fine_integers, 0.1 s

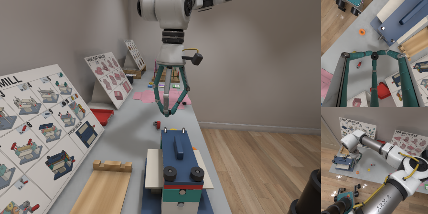R 432 -306 153, 0 0 -100, 100 -4 0, 19, tips 0 -14 199, 12 8 199, -16 9 199. Base. Camera 633 127 364, -34 -86 -38, -93 35 5
43214,-30615,15305,-22661,-21688,8,1867,0,-1367,19904,1247,798,19922,-1642,902,19936,0,0,0

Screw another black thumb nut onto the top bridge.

46089,-25122,16874,-18241,-25567,-86,371,0,-230,19565,-395,-39,19243,164,-78,19211,-2,18,-2
